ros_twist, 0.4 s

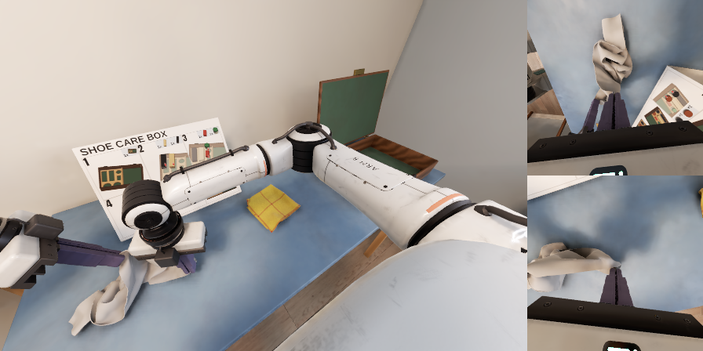R 408 12 49, 5 0 -100, -40 -92 -2, 2. L 468 137 130, 5 -43 -90, 96 27 -8, 3. Base. Head -32 40. Camera 142 -45 518, 65 -41 -64, -53 -85 0

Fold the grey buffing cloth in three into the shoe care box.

right_twist: {linear: {x: -0.016, y: -0.090, z: 0.226}, angular: {x: -0.12, y: -0.27, z: 1.09}}
right_gripper: {position: 0.000}
left_twist: {linear: {x: -0.041, y: -0.015, z: 0.188}, angular: {x: 0.27, y: -0.33, z: -0.10}}
left_gripper: {position: 0.000}
cmd_vel: {linear: {x: 0.000, y: 0.000}, angular: {z: 0.000}}
head: {pan: 0.00, tilt: 0.00}
